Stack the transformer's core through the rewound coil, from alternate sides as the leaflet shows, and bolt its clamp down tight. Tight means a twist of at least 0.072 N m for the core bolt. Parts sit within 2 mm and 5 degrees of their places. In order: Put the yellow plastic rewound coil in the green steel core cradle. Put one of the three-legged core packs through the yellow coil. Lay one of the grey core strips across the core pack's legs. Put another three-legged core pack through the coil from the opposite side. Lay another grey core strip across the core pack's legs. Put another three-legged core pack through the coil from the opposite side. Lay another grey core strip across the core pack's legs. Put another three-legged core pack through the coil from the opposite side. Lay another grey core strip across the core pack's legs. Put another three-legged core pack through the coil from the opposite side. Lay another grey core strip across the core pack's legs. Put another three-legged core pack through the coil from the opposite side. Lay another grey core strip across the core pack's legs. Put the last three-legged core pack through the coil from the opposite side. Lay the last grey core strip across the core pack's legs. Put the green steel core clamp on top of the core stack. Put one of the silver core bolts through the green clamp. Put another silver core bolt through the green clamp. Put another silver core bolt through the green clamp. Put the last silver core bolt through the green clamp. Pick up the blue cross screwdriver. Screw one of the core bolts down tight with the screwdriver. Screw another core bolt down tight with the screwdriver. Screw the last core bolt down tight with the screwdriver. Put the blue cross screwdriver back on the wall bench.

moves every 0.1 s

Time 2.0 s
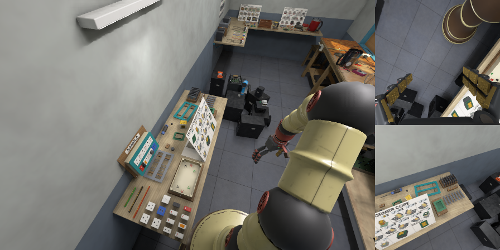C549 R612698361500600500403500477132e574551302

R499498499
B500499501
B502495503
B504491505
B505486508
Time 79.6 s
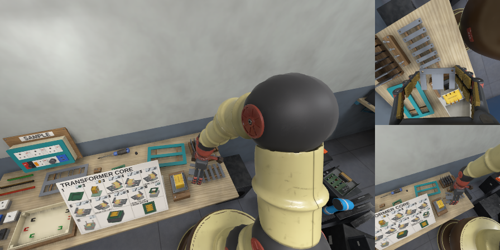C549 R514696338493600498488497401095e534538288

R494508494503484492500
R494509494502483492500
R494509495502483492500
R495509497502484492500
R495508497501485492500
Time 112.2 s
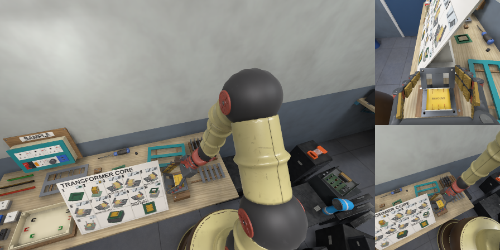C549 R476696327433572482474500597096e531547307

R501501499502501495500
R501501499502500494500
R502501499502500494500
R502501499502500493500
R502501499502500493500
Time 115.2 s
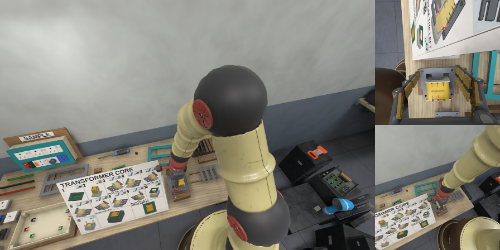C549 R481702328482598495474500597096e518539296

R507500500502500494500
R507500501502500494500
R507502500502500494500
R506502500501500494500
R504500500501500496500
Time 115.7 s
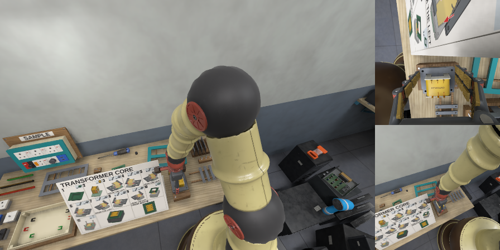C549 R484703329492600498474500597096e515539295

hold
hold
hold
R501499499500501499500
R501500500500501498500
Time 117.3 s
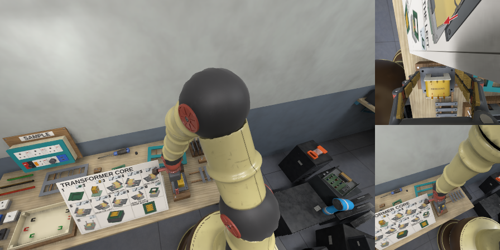C549 R484705329498600499474500597096e512540296

hold
hold
hold
hold
hold
R505487500
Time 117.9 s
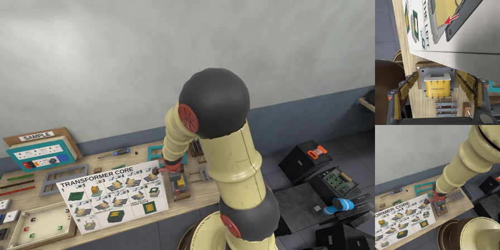C549 R484705329498600499474500597106e512540296

R510477502501500499500
R517476504
R523484506
R527492509
R530496510
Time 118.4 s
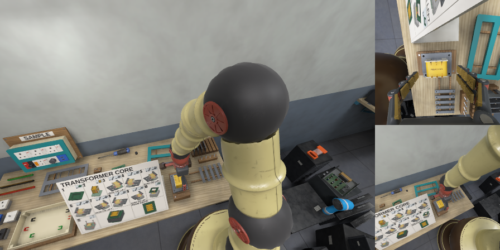C549 R494697332499600500474499597106e521535291

R531497510500500499500
R531496509
R530497510
R529499511
R528502513
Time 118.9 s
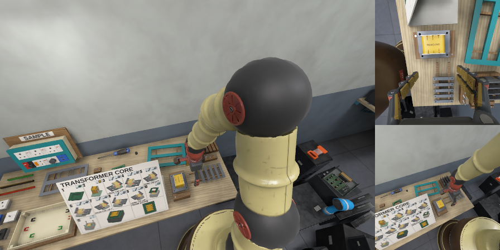C549 R509696338499600500474500597106e528535292

R527506514500501499500
R526509515
R525511515
R520515512
R514520509
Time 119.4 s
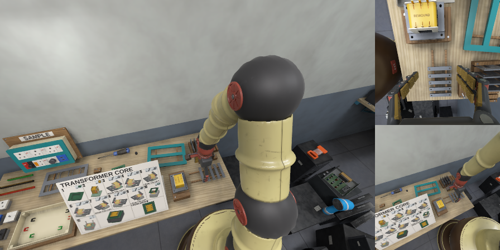C549 R520703345499600499475500597106e532538301

R508525504
R504529502
R502530502
R502529502
R502518501
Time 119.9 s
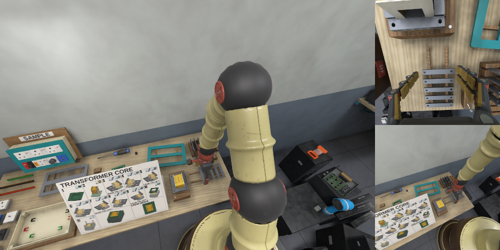C549 R522718347500600499475501597106e530548316

R502506500
hold
hold
R500500499
R500502500
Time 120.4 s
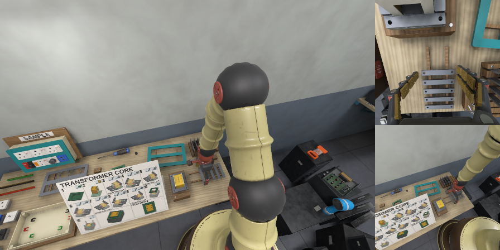C549 R522719347500600500475500597106e529549318

R500504500
R500503499
R500501499
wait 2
R501499499500500500487
hold
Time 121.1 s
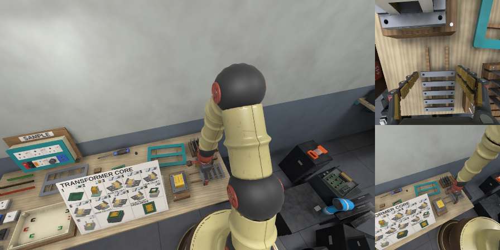C549 R522721347500600500475500597106e529551320

hold
R501498500
hold
hold
hold
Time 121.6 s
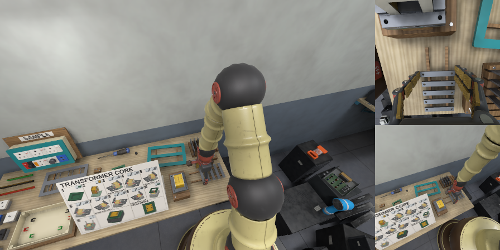C549 R522720347500600500475500597096e529551319

hold
R501499499500500500496
hold
hold
R501489499
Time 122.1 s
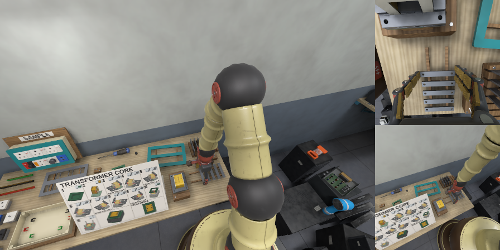C549 R522720347500600500475500597095e529551319

R500479498
R496474496
R491477493
R487480491
R485481488
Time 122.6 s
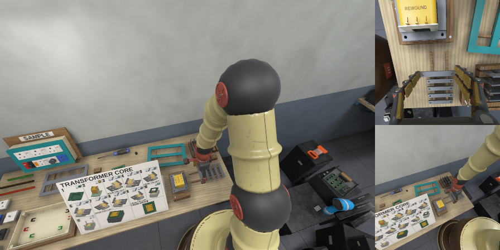C549 R518709344500600500475500597095e529543309

R483482486500500501500
R482483486500499501500
R483485487
R482487488
R480492488
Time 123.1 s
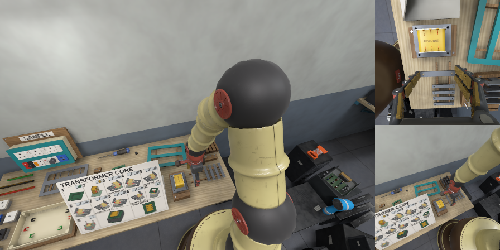C549 R508702337500600500474500597095e526538298

R478496488
R480499489
R484500491
R490501494
R494500496
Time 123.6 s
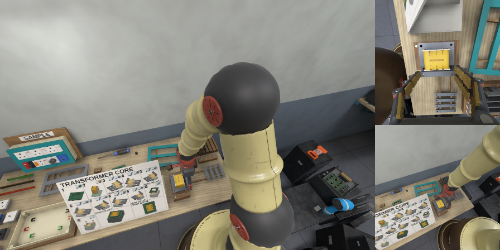C549 R500702333500600500474500597095e522538296

R496499497
R498498497
R499498498
hold
hold
hold
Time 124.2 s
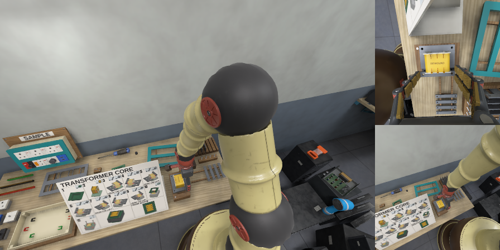C549 R498702332500600500474500597095e521538295

R501499500
R500500500
R499500500
R498500500
R498500499
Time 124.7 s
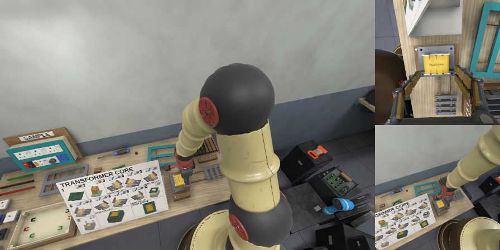C549 R498703333500600500474500597095e520538296

R499500499
R500499499
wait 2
R501499499
R501500499
hold
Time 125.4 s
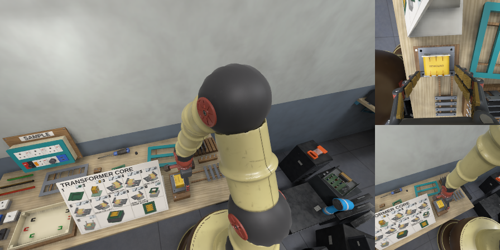C549 R497704333500600500474500597095e519539296

R501500500
R501501500
R501502499
hold
hold
hold
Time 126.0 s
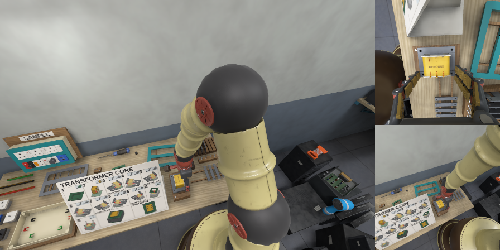C549 R497705333500600500474500597095e519539297

R501498500500500500514
R501498500499499500510
hold
R501499499500500500500
hold
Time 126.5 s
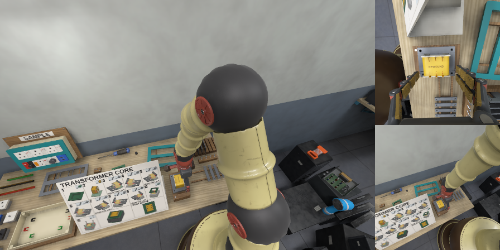C549 R497705333500600499474501596105e519540298

hold
hold
hold
R502491500
R502483499
R503479499
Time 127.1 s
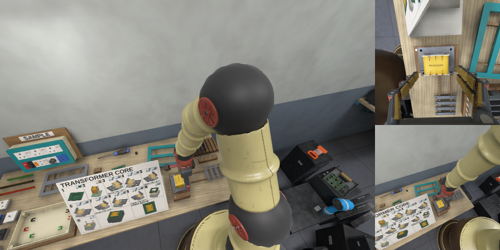C549 R497702333500600499474501596105e521538295

R504480499500500501500
R507482503498500506500e518495490
R510483507496500511500
R514484512496500515500
R515484516496501515500
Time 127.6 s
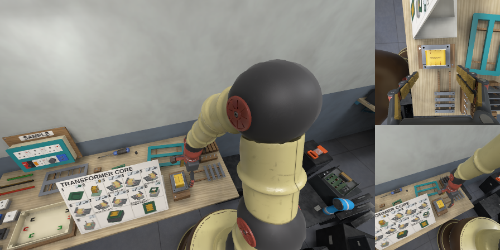C549 R501692335486599496474501596105e531534289

R515486518496500515500
R515487519496500515500
R516489521497500515500
R518491522496500515500
R518493524496500515500
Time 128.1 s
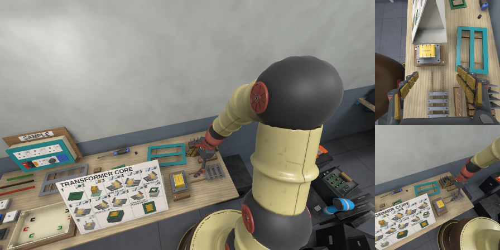C549 R508687346460591489474500596105e541536297

R518495526496500515500
R518496527496500515500
R518497528496501515500
R517499529496501514500
R516500529496500514500
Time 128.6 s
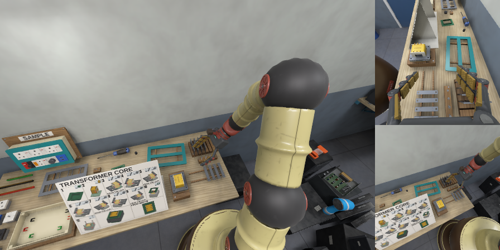C549 R517685361437576483474500597105e552546314

R515503529496500515500
R514505529496501515500
R514506528496501515500
R513506527497500515500
R512508526497500515500
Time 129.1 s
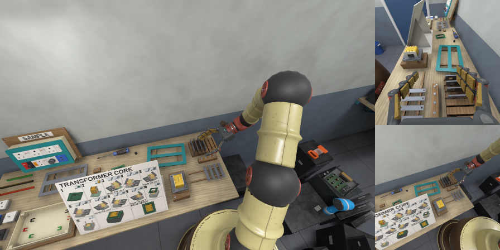C549 R525688376420555478474500596105e565563332

R511510526496501515500
R510512525496501515500
R508513524496501515500
R506515522496501515500
R503517519496500515500
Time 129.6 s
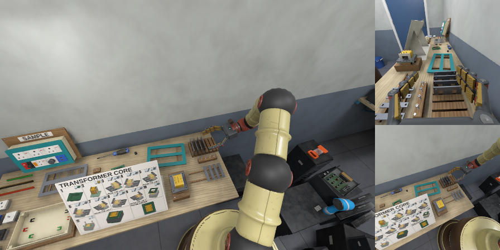C549 R530694389408530475474500597105e575588347

R502519516496500515500
R501520513496501515500
R500521510496501515500
R499522507496501514500
R498521503497501509500
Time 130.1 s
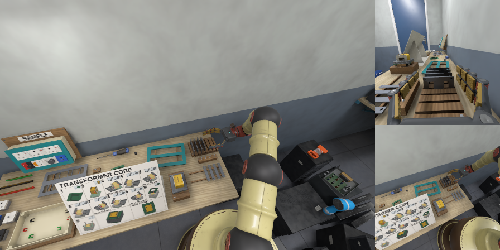C549 R532705397403503474474499597105e579617356

R498518499
R498512498
R498508497
R498504498
R499503499
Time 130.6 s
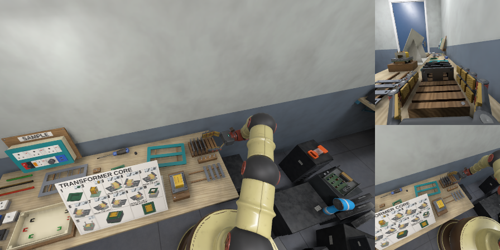C549 R531712396403499475475500597105e579625358

hold
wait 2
R499498498
hold
R498498498500500500497
R495499498
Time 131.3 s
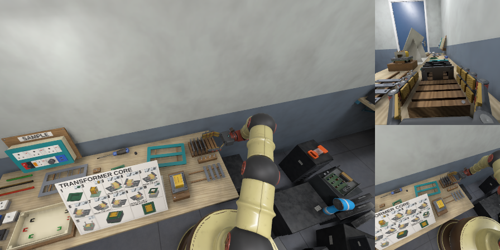C549 R531712396403500475475500597105e579625358

R493499498
R492499497
R494498497
hold
R499498499
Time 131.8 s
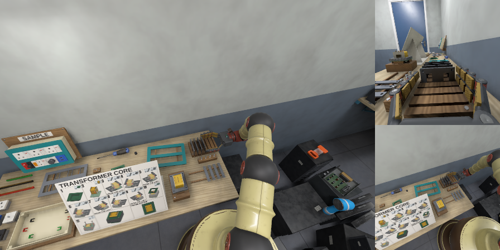C549 R529713396403499475475500597102e578625358

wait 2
R499498499
hold
R498498499
hold
R498498498
hold
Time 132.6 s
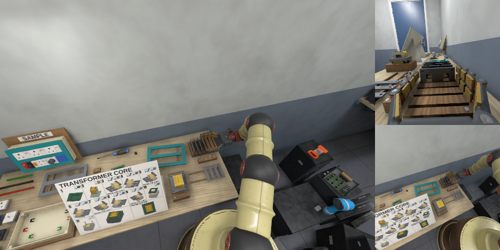C549 R528713396403500475475500597102e577625358

hold
R499498499500500500489
hold
hold
R500498499
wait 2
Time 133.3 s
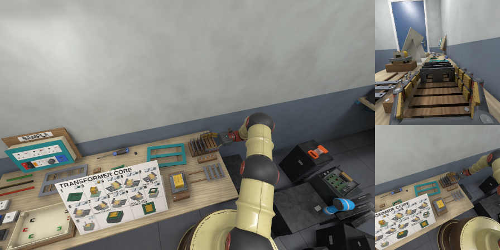C549 R528712396403499475475500597095e577625358

hold
R499498499500500500495
hold
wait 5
R500491498
R500483498
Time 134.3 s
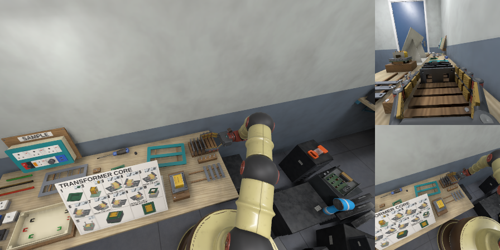C549 R528712395403499475475500597095e577624358

R500479498
R500479498
R501477496
R501473495
R501471494
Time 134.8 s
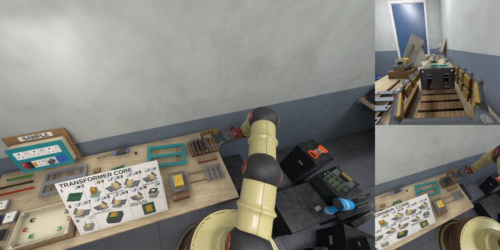C549 R528701394403500475475500597095e577613356

R500472493502499499500
R500479489508499498500
R500486486514499497500
R500490485517499496500
R500492485518498495500
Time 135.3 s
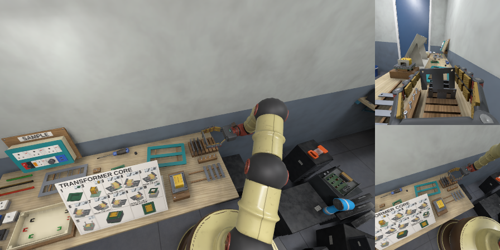C549 R529692389403508475474485595095e577599351

R500492484519497495500
R499492484519496495500
R499491485518496495500
R498492485518496495500
R498493485518496495500
